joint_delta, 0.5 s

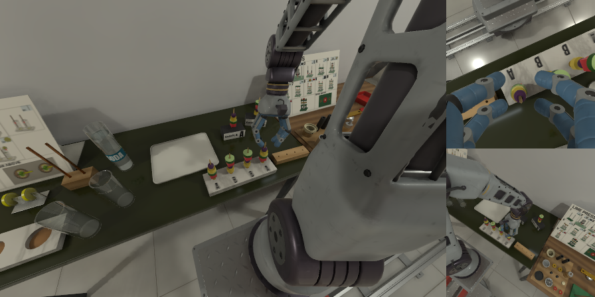R joints 22 8 129 1 63 -89, 580 -108 162, -31 13 -94, 39 92 0, 32, tips 18 -24 146, 18 24 146, -18 24 146, -18 -24 146. Torso joints 350. Base. Head -21 48. Camera 305 162 519, 62 -24 -75, -36 -93 0

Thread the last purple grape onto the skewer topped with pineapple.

R448485503494517489488t500507500i500493500m500495500r500505500 B500500500
